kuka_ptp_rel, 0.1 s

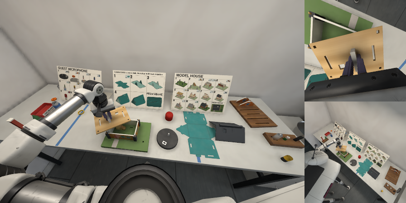R joints -77 93 87 112 86 92 130, 672 165 146, 0 0 -100, -26 97 0, 11. Torso joints 676. Base. Camera 250 -17 651, 70 -15 -70, -21 -98 0

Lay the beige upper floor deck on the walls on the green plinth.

PTP_REL {A1 0.43, A2 0.03, A3 -0.06, A4 0.97, A5 0.03, A6 0.02, A7 2.59}
GRIP(0.2)
